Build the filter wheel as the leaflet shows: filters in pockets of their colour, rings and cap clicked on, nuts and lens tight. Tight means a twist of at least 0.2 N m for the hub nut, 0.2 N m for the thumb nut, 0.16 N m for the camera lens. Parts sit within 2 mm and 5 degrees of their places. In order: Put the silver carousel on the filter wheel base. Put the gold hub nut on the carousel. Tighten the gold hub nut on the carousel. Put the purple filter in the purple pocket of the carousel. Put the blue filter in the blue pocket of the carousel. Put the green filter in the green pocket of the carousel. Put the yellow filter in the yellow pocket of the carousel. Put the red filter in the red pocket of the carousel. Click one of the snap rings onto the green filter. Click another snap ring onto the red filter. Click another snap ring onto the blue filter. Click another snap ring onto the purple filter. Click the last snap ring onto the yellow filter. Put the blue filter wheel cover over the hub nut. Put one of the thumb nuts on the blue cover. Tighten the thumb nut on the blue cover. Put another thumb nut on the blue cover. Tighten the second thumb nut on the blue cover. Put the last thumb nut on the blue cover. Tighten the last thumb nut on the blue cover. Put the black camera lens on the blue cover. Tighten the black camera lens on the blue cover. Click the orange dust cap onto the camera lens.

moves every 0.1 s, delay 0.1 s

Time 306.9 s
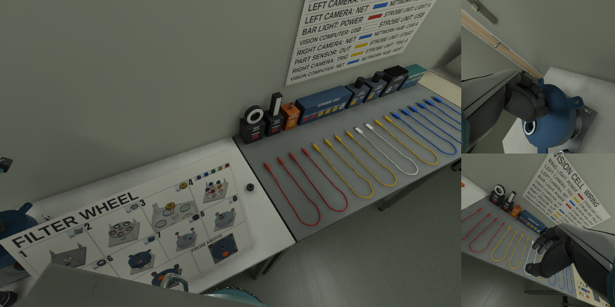C552 R627570312500600500479500598034t515522625i524572625m506571625e626567235 L363622289500600498600500506017t515470624i524438625m505438625e381579219 E510552

L500522500
L501519500e502502499
L501513500
L500508500
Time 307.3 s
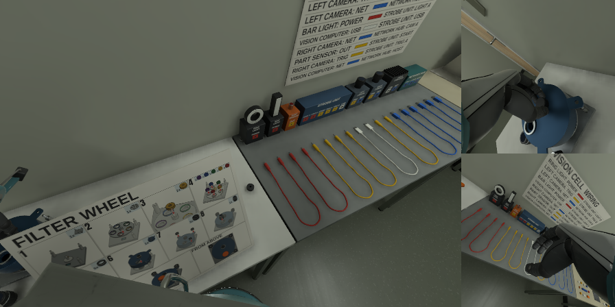C552 R627570312500600500479500598034t515522625i524572625m506571625e626567235 L363631289500600497600500506017t515470624i524438625m505438625e382581219 E510552

hold
L500501500
hold
hold
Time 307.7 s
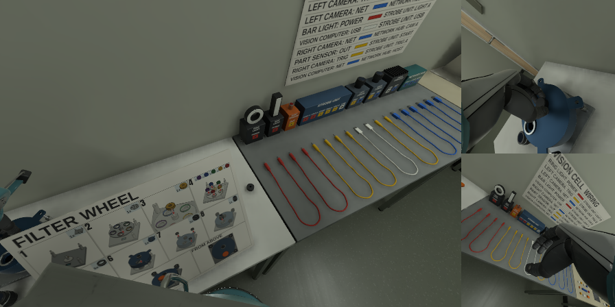C552 R627570312500600500479500598034t515522625i524572625m506571625e626567235 L363633289500600497600500506017t515470624i524438625m505438625e382582219 E510552

hold
L500501500
L500503499500501500500
L500504499
L500504500
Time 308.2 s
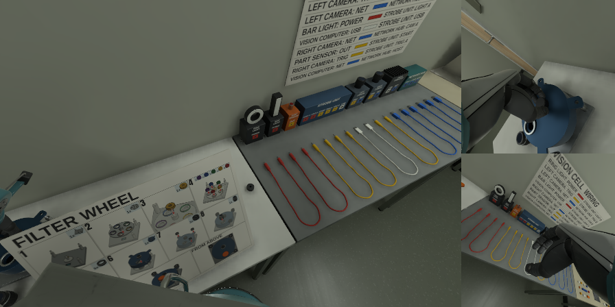C552 R627570312500600500479500598034t515522625i524572625m506571625e626567235 L363634289500600497600500505017t515470624i524438625m505438625e383582219 E510552

L501504500
L501504500
L500504500
L500504500
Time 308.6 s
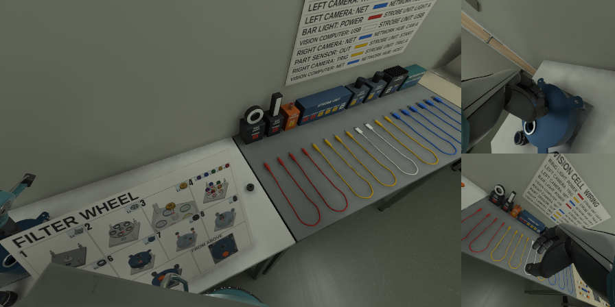C552 R627570312500600500479500598034t515522625i524572625m506571625e626567235 L363636289500600497600500505017t515470624i524438625m505438625e383582219 E510552

L500504500
L500504500t503470487i497517494
L500503500
L500502500
